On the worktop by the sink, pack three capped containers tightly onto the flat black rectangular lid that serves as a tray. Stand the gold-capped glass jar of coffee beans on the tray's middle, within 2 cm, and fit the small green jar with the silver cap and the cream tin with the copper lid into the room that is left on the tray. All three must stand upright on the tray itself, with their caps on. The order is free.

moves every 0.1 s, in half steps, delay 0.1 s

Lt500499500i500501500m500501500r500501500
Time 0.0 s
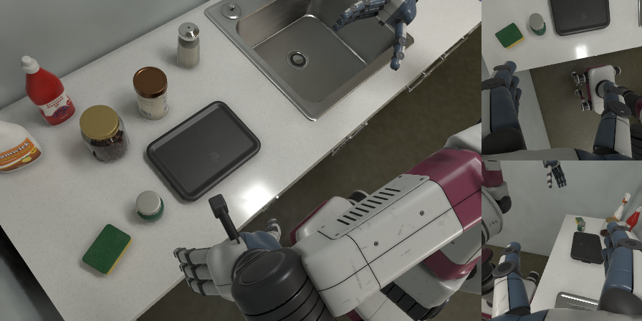C565 R591637386439518423421488559126t500425645i523574647m500574647r477574647e704613419 L516636276491593536590492542126t500576645i523426647m500426647r477426647e589571294

L492508503501498502500t500491500i500509500m500509500r500509500e491504510
L482520508503498503500t500488500i500512500m500512500r500512500e476512523
L467538514509494507500t500489500i500511500m500511500r500511500e457522536
L450556515515488512500t500491500i500511500m500511500r500511500e439534544
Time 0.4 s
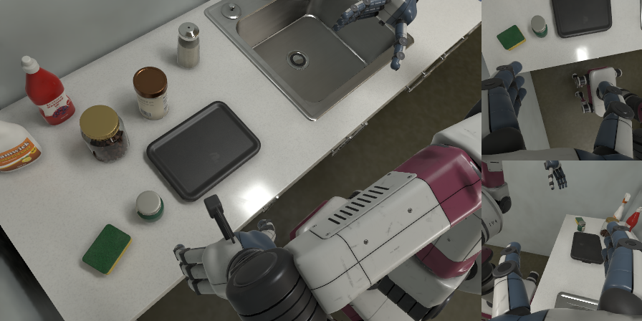C565 R591637386439518423421488559126t500425645i523574647m500574647r477574647e704613419 L513639277489592537590493543113t500567645i523436647m500436647r477436647e587572296

L439568515519484517500t500493500i500504500m500504500r500504500e428544548
L437574513520482521500t500494500i500504500m500504500r500504500e431538533
L438576517521480522500t500500501e446524510
L445576524522480522500t500489502i500509501m500509501r500509501e456516496
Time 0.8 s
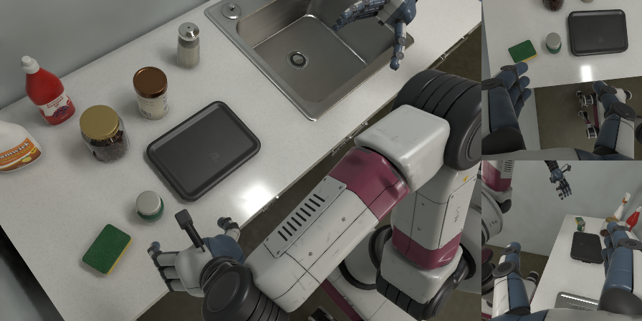C565 R591637386439518423421488559126t500425645i523574647m500574647r477574647e704613419 L500653281474584547585497553098t500559646i523443647m500443647r477443647e573580305

L456576537524480521500t500498499i500502500m500502500r500502500e463516498
L463576553522480522500e470518506
L474572560522480522500t500488499i500506500m500506500r500506500e475520513
L482570559520482521500t500501499i500499499m500499499r500499499e473528520
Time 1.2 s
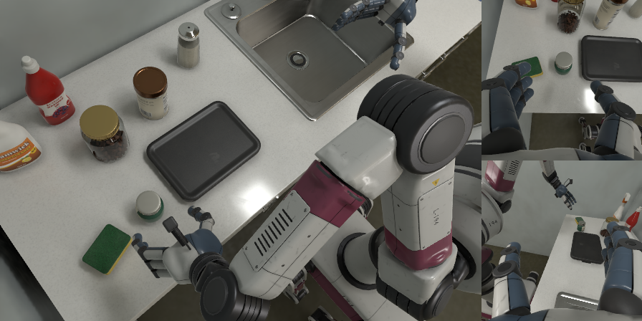C565 R591637386439518423421488559126t500425645i523574647m500574647r477574647e704613419 L490669290455570555577500564092t500556646i523446647m500446647r477446647e564584305

L487558549516484516500t500493500i500504500m500504500r500504500e475528519
L490544533512488511500t500506499i500496499m500496499r500496499e477524514
L495524517507494508500i500497500m500497500r500497500
hold
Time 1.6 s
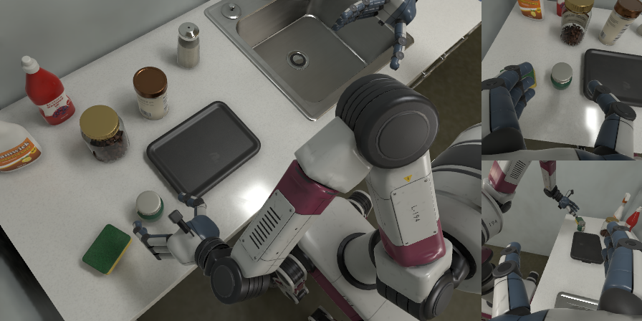C565 R591638386439518423421488559126t500425645i523574647m500574647r477574647e704613419 L487680298443559556570500571087t500553645i523448647m500448647r477448647e559589308

hold
L501500502
hold
L496508506
L491522510502500499500
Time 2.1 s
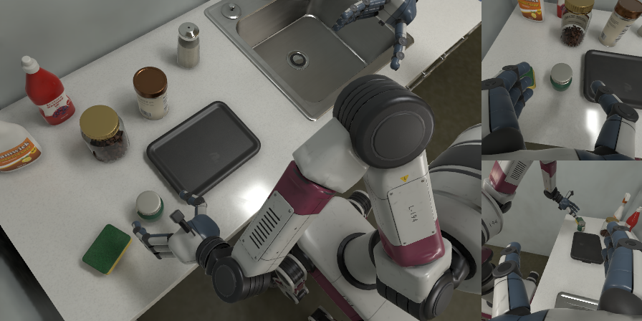C565 R591637386439518423421488559126t500425645i523574647m500574647r477574647e704613419 L487680299442558557570501572093t500556645i523445647m500445647r477445647e558590309

L483540517
L479554524
L476558528
L478558527t500498500
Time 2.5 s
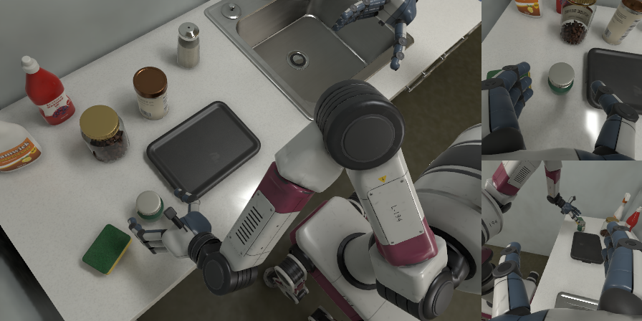C565 R591637386439518423421488559126t500425645i523574647m500574647r477574647e704613419 L483689303442558557570500571093t500556645i523445647m500445647r477445647e553595310

L477556525t500496500e471546521
L478554522t500486500i500505500m500505500r500505500e472548518
L481546519t500496500i500504500m500504500r500504500e477542514
L486536515t500491500i500511500m500511500r500511500e484528508
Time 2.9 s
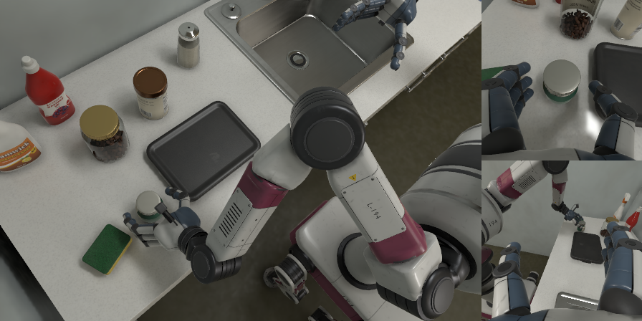C565 R591638386439518423421488559126t500425645i523574647m500574647r477574647e704613419 L478701308442558557570500571084t500550645i523447647m500447647r477447647e546605314

L493520511i500512500m500512500r500512500e491518503
L499510504t500494500i500512500m500512500r500512500
Lt500495500i500512500m500512500r500512500
Lt500495500i500505500m500505500r500505500
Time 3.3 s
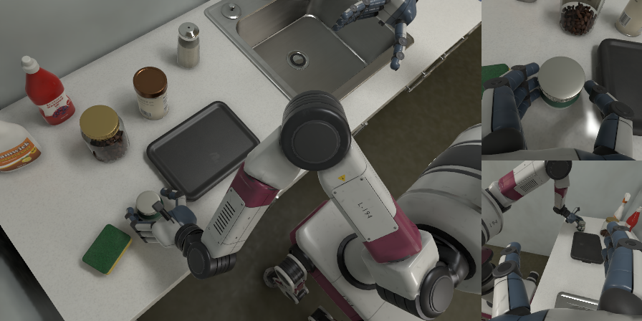C565 R591637386439518423421488559126t500425645i523574647m500574647r477574647e704613419 L477705310442558557570500572067t500544645i523460647m500459647r477460647e544610315

L499498498t500494500i500505500m500498500r500505500
Lt500496500i500503500r500503500
Lt500493499i500504499m500505499r500504499
Lt500480496i500510498m500514498r500511498
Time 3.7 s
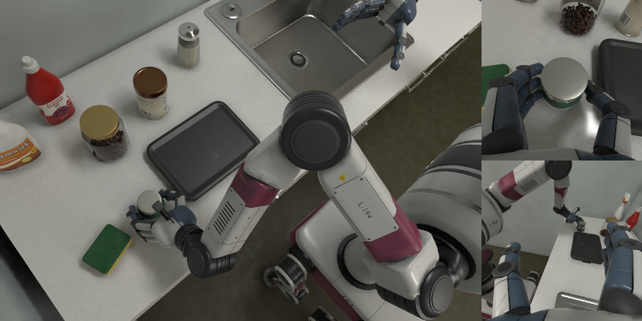C565 R591637386439518423421488559126t500425645i523574647m500574647r477574647e704613419 L477705310442558557570500572062t500540645i523466647m500460647r477464647e544610315

Lt500468491i500516496m500521496r500518496
L500494500t500467490i500515497r500520496
L500484500i500512498m500522496r500523495
L500468500t500473493i500507499m500520497r500521496
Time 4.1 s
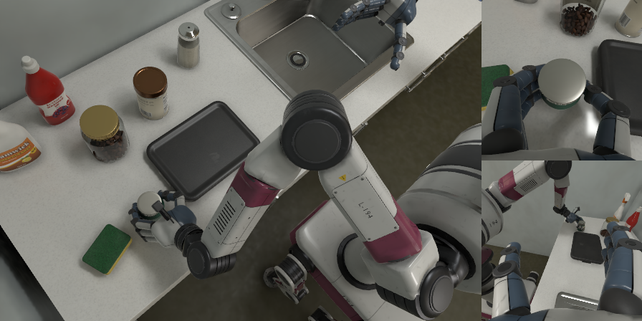C565 R591637386439518423421488559126t500425645i523574647m500574647r477574647e704613419 L477704310442558557570500572055t500536644i523475645m500464646r477465647e544609315

L502454499t500477494i500505499m500518497r500517497
L500448500t500481496i500502500m500515498r500515498
L500454500t500483497i500501500r500513498
L501468502t500485497i500501500m500514498r500515497
